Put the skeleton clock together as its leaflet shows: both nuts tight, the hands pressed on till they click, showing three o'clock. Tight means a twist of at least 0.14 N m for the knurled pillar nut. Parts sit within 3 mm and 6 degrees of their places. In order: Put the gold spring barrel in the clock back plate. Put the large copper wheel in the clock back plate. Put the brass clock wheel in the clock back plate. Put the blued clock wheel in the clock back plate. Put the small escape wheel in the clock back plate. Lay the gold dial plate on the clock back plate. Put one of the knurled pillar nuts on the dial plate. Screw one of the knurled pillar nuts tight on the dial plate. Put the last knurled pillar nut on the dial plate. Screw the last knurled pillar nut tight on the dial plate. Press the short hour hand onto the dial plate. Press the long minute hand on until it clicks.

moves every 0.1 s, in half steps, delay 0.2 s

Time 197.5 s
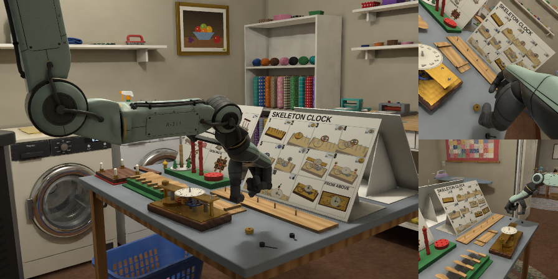C510 R519584505501600502560498580017t522531629i523582630m508552589r487549579e432518447

R509552493500478500500
R503540498500488500500
R503528500
R503514500
R501506502500500500500
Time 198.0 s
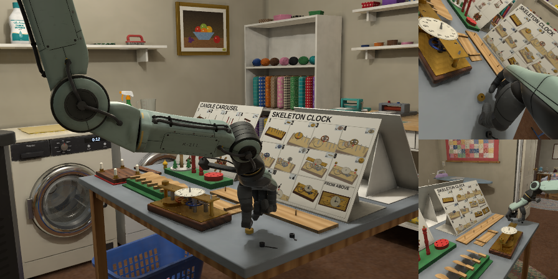C510 R522597501500600502542498591017t522531629i523582630m508552589r487549579e441517449

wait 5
R503504500
hold
hold
R497514512
R492522522
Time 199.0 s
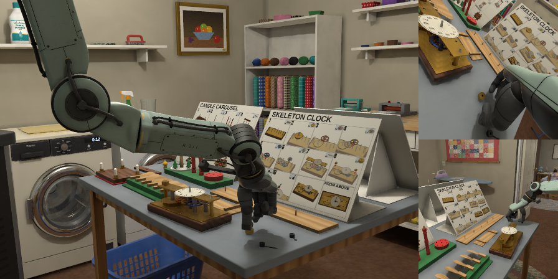C510 R523598501501600502542498591017t522531629i523582630m508552589r487549579e442517449

R494528518
R499528508
R502522503
R502516503
R501512502
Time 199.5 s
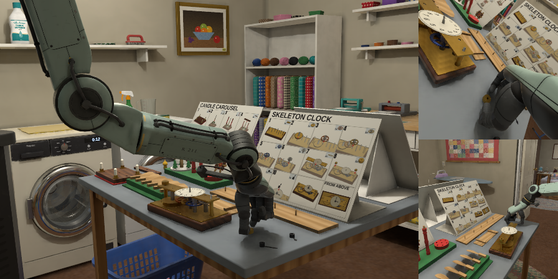C510 R521602504500600502542498591017t522531629i523582630m508552589r487549579e443516451

R501508502
hold
hold
Rt500503500i500497500
R501504502t500505500i500495500
hold
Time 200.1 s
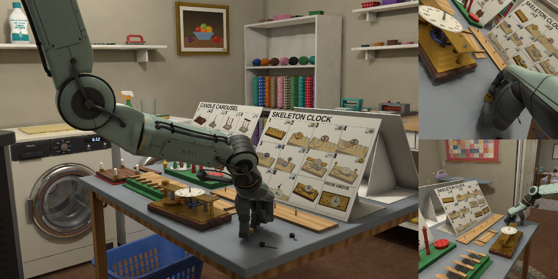C510 R521604504501600502542498591017t522531629i523582630m508552589r487549579e444516451

Ri500495500
Ri500495500
Rt500501500
Rt500502500i500499500
Rt500500499i500499499
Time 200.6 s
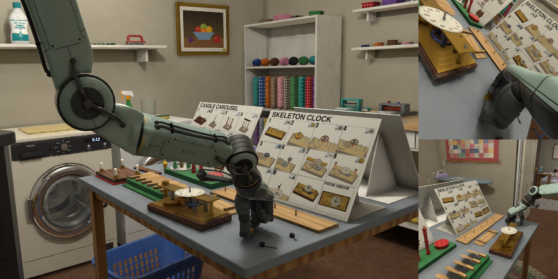C510 R521604504501600502542498591009t522536629i524575631m508552589r487549579e443516451

Rt501502498i501496498m500500498r500500498
Rt501504498i501494497m500500496r500500496
hold
Rt501506498i501494498m500500496r500500496
Rm500500496r500500497
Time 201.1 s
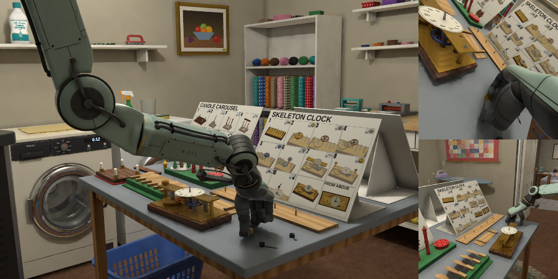C510 R521604504501600502542498591007t522537628i524573630m508552586r487549577e443516451

Rr500500497
Ri501494498m500500496r500501497
hold
Rm500500496r500501497
hold
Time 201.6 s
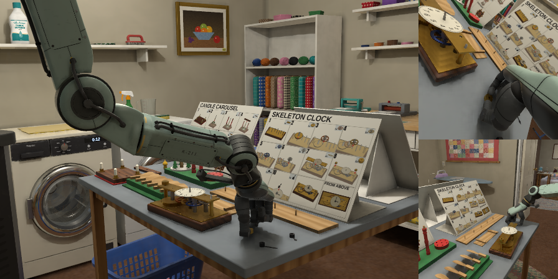C510 R521604504501600502542498591006t522537628i524573630m508552581r487549572e443516451

R502502503m500501497r500501497
R501496502
R501492502
R501490502
R502486503
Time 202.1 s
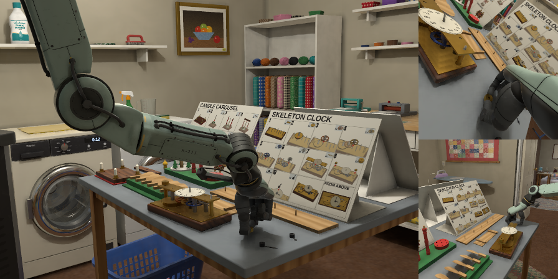C510 R521603504500600502542498591007t522537628i524573630m508553577r487551568e443516451

R501482502
R501484502
hold
hold
hold
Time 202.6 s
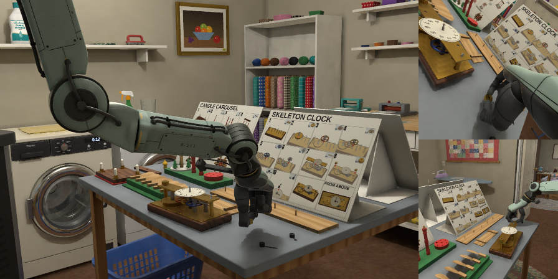C510 R521598504501600502542498591007t522537628i524573630m508553576r487551568e441517450

hold
R502490503
R497474505
R483464517
R468458528498498501500
R459458532498484501500
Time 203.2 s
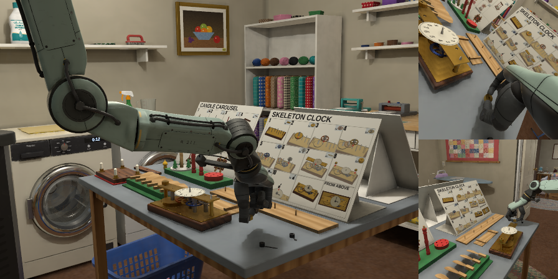C510 R521594504501600502542498591007t522537628i524573630m508553576r487551568e439517449

R458464531500470500500
R469476525501456502500
R479486519500444503500
R486492514500438503500
R488492514500438503500
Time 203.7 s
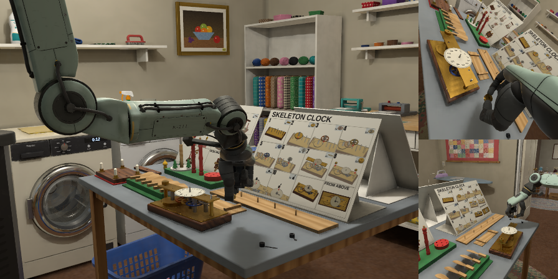C510 R511583511501600502521498598007t522537628i524573630m508553576r487551568e436517449

R490492513500438503500
R489494512500438503500
R489496512500438503500
R490496513500438503500
R490496513500438503500
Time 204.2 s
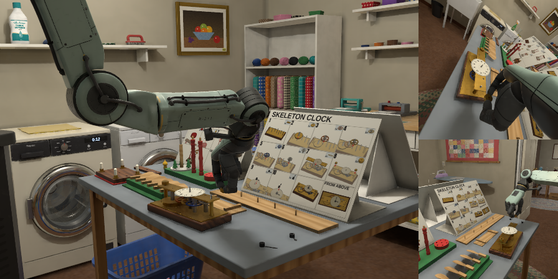C510 R508579514500600501463499593007t522537628i524573630m508553576r487551568e449514456

R490498513500440503500
R488498514500440503500
R490498516500438503500
R488498517498438501500
R488502517498440501500
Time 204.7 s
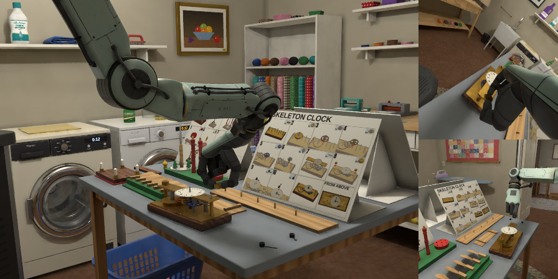C510 R506577518498600501418498557007t522537628i524573630m508553576r487551568e462509466

R488508517498440501500
R488512517500442500500
R491520515500450500500
R497528512498462501500
R503528510498480501500
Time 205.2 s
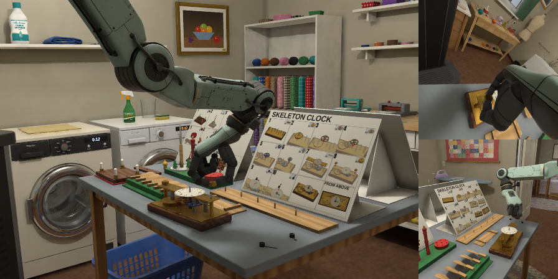C510 R502577524498600499400498501007t522537628i524573630m508553576r487551568e468501479

R508522507
hold
hold
hold
hold
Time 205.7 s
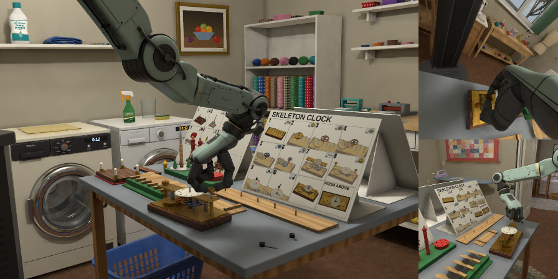C510 R501582525498600498401498483007t522537628i524573630m508553576r487551568e471497485

R503512507
R503516507
R505516509
R505516509
R505516506
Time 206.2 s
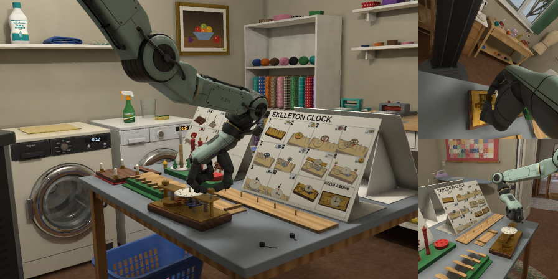C510 R501582525498600498401498483007t522537628i524573630m508553576r487551568e471497485

R505516506
R506516508
R506516508
R506516508
R505516506
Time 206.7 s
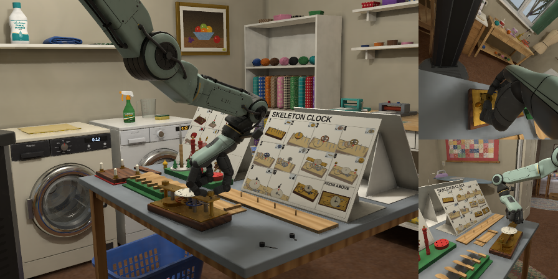C510 R501584525498600498401498483007t522537628i524573630m508553576r487551568e472496486

R505514506
hold
hold
R505512506500516500500t500506498i501493496m500501499r499501499
R507512505500536500500t500507498
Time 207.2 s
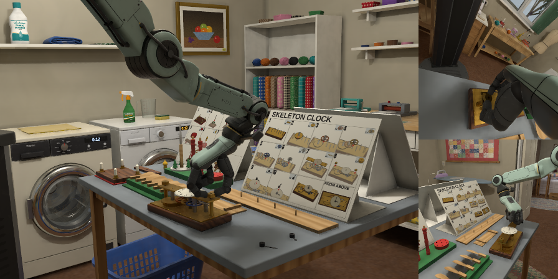C510 R501585525498600499401498483007t523537628i524572630m508553576r487551568e472496487

R507510505500562500500
R507510505500586500500
R508508504502596499500
R508508501502598499500
R507508502502596499500
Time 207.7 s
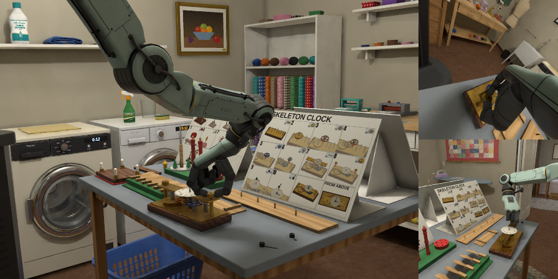C510 R501585524498600499407498537007t522537628i524572630m508554576r486552567e468503476

R506506501502594499500
R507506499502590499500
R506506501502582499500
R504506499502578499500
R504506499502572499500
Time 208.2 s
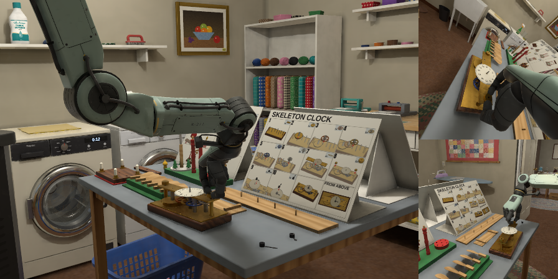C510 R500585522498600501470499595008t522537628i524572629m508554576r486552567e447515457

R504506499502562499500
R504506499502554499500
R504506499500552497500
R503506498499552498500
R502508499500548500500
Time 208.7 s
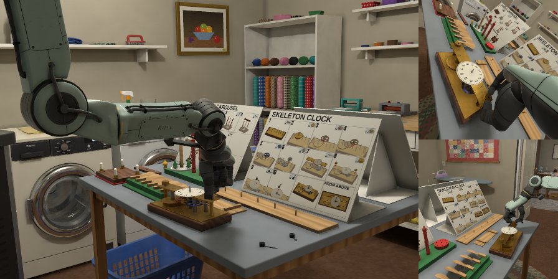C510 R498585521500600502531498595007t522537628i524572629m508554576r486552567e431518447

R502508499500546500500
R502506499500544500500
R500508500499544498500
R500508500499544498500
R500506500500544500500
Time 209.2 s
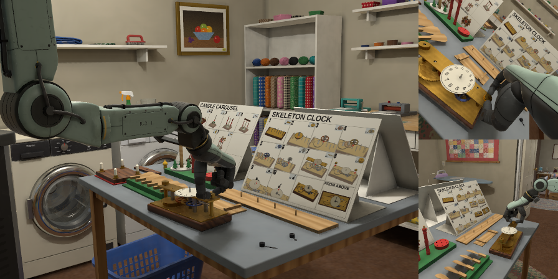C510 R497585521501600502569498572007t522537628i524572629m508554576r486552567e424518443

R500508500500544500500
R500508500500544500500t502508497i501493498
R500508500498544501500
R500508500498548501500
R500508500498554501500
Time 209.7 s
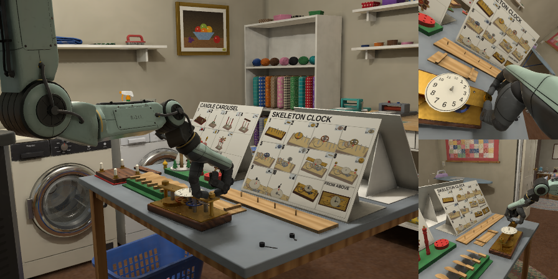C510 R496585522502600502593497536007t522537628i524572629m508554576r486552567e424518442

R500508500497556500500
R497508500497558500500
R497508500498566501500
R498508501500574503500
R497508502498578501500
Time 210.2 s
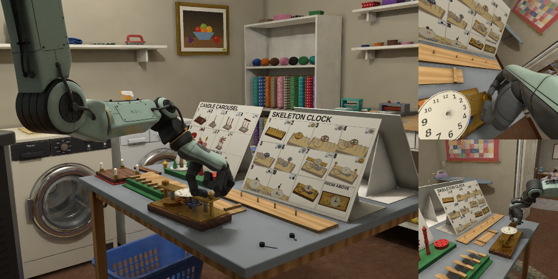C510 R496585523504600501599497484007t523537628i524572630m508554576r486552567e429518450

R497508502497584502500
R498508504498588504500
R499508506498588504500
R498508507497588502500
R501510507500584503500
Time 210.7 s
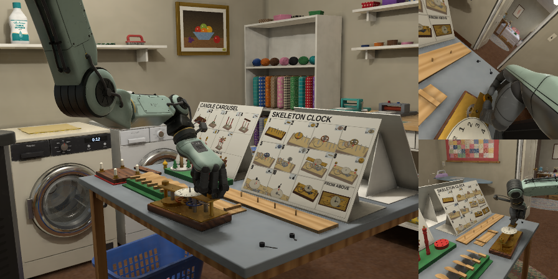C510 R496585526503600499557498418007t523537628i524572630m508554576r486552567e439513471

R501510507500574503500
R503510507498560504500
R503510507498534504500
hold
hold
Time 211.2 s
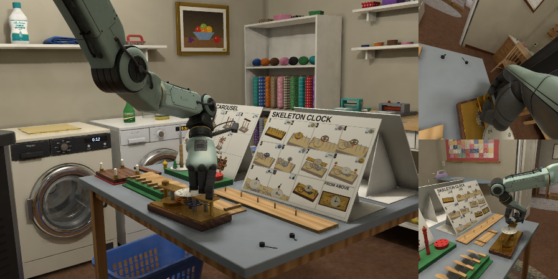C510 R498585527502600497492497400007t522537628i524572630m508554575r486552567e453503490

Rt501505498i501495498
R504510505501500502500t500502499i500499499
Rt500499500i500501500
hold
Rt500499500i500501500
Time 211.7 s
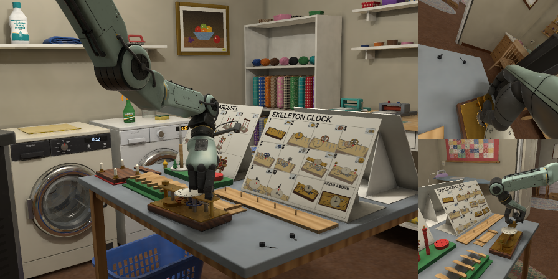C510 R498585527501600497490497400008t522537628i524573630m508554576r486552567e455502491

Rt500499500i500501500
Rt500496500i499504500
Rt500493501i499507500m500499505r500498504
Rm500499507r500499506
Rt500498500m500500507r501499506
R503508507500494500500t500502499m500500507r501499507
R504508505500472500500t500503499m500499506r500499506
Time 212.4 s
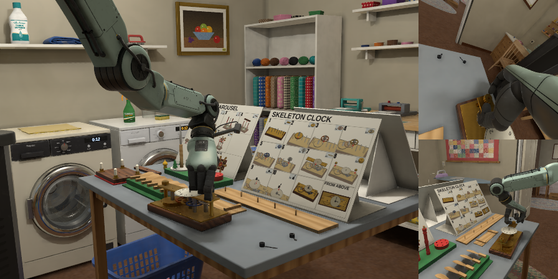C510 R498586526501600497491497400018t522529629i523580630m508553580r486550570e454502490

R502508503500448500500m500499505r500499505
R501506502500430500500m500499503r500499503
R503506500500418500500m500500502
R503506500500414500500
R504506502499412498500
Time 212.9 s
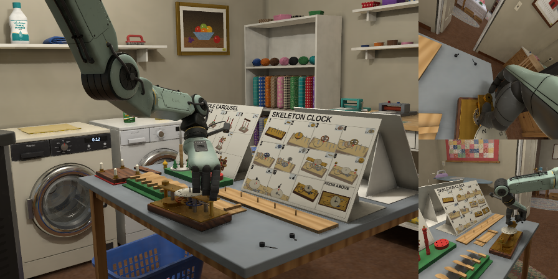C510 R497586526501600498526498404016t522532628i523581630m508552588r486549579e447507483

R505506503500410497500
R505506503502412499500
R504504502502416499500
R502504503502422499500
R502504503502428499500
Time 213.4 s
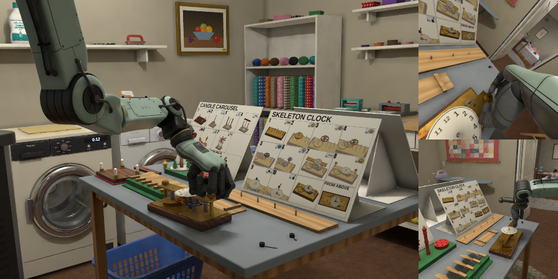C510 R495586525502600498590498456016t522532628i523581630m508552589r487548579e434516461

R502504503503436500500
R505504503503444500500
R505504503503450498500
R502506503502454499500
R502506503501454502500
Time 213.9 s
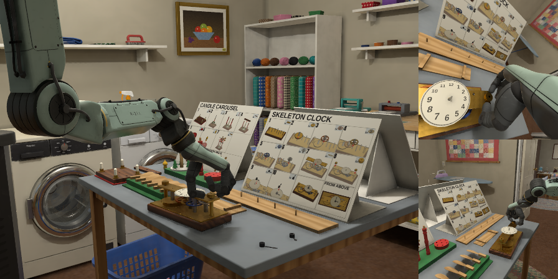C510 R495585523502600500598498520016t522532628i523581630m508552589r487548579e426518445

R502506503501454502500
R504504505503456500500
R504504505503458500500
R502504503500458500500
R502504503500458500500
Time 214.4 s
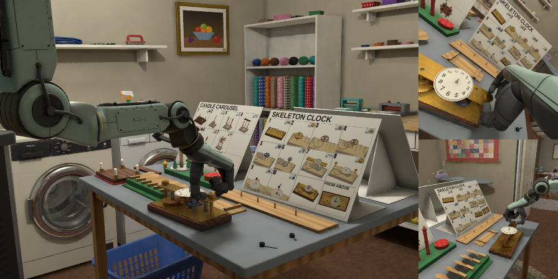C510 R496586522501600501579498561016t522532628i523581630m508552589r487548579e423518442

R502504503500456500500
R502504503500456500500
R502506503501456502500
R502506503501454502500
R504504505498448501500
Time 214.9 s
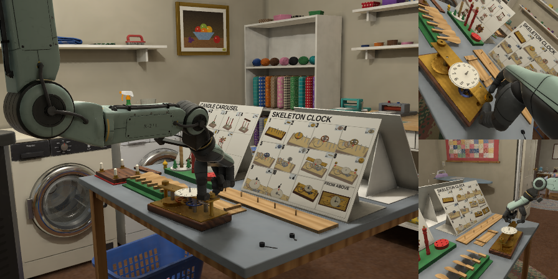C510 R497585521501600502548498588016t522532628i523581630m508552589r487548579e426518444

R502504503498442501500
R504504505498438501500
R504506505498432501500
R504506505498426501500
R501506504498418501500
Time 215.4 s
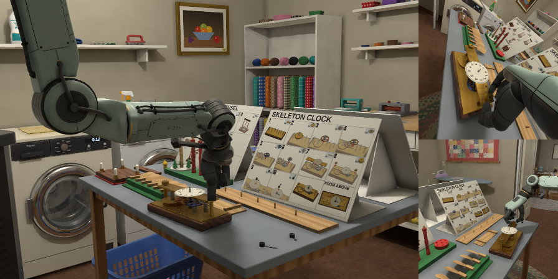C510 R499585521500600502497498600016t522532628i523581630m508552589r487548579e436517451

R501506504498412501500
R501506504497408502500
R502506506497406502500
R504506505497412502500
R504506505497438502500
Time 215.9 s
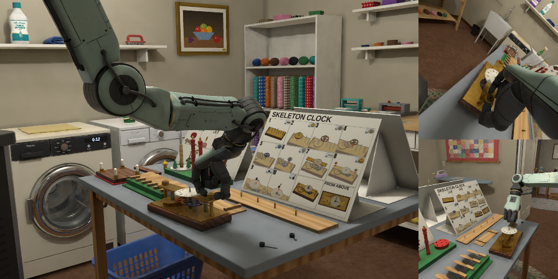C510 R501586522499600502426498567016t522532628i523581630m508552589r487548579e457511465

R504504505496462501500
R504506502497482500500
R505506503
hold
hold
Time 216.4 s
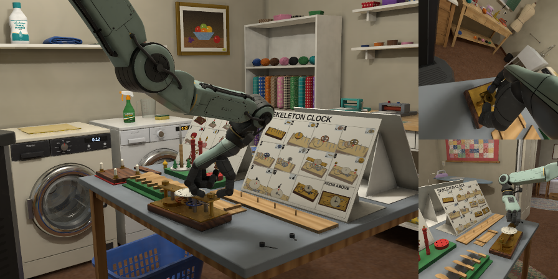C510 R501585524498600500402498521016t522532628i523581630m508552589r487548579e468502477

Rt500502500i500498500
R504506505t500504500i500496500
Rt500504500i500496500
R504506505t500503500i500495500
Rt500502500i500495500
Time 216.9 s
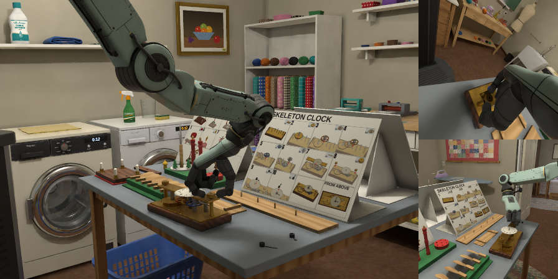C510 R501585524498600500402498521014t522533628i523579630m508552589r487548579e468502477

R505508506500502500500t500502500
R505508506500514500500t500497500i500495500
R504506505500532500500t500500499i500499499
R504506502500560500500t501503498i501496498m500500497r500500497
R506506501500582500500t501508497i501494496m500500496r500500496
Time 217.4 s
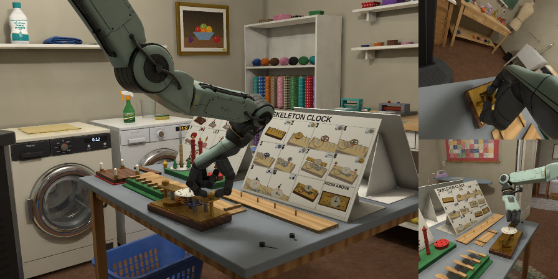C510 R501585524498600500403498525009t522536629i524574631m508552589r487548579e467503476

R504506499500592500500
R504506499502594499500t501507498i501492497m500500496r500500497
R504506499502590499500m500500496r500500497
R503506500502584499500m500500496r500500497
R502506499502578499500m500500496r500501497
